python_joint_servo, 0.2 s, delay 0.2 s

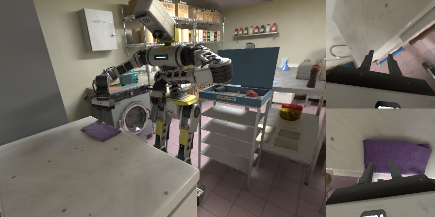R joints 68 16 -74 78 60 -91 38, 522 -59 926, 14 -2 -99, 33 -94 7, 41. L joints 77 51 -98 135 37 -92 29, 402 198 960, 55 18 -82, -67 -48 -56, 40. Torso joints 466. Base. Camera 880 715 1266, -68 -64 -34, -67 74 -6
right.servo_j([1.188, 0.285, -1.284, 1.359, 1.043, -1.591, 0.655])
right.gripper.move(0.041)
left.servo_j([1.337, 0.898, -1.705, 2.355, 0.645, -1.611, 0.510])
left.gripper.move(0.040)
torso.move(0.466)
base.move(0.000, 0.000, 0.000)

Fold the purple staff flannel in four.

right.servo_j([1.195, 0.064, -1.283, 1.027, 1.027, -1.626, 0.816])
left.servo_j([1.337, 0.899, -1.705, 2.355, 0.645, -1.610, 0.510])
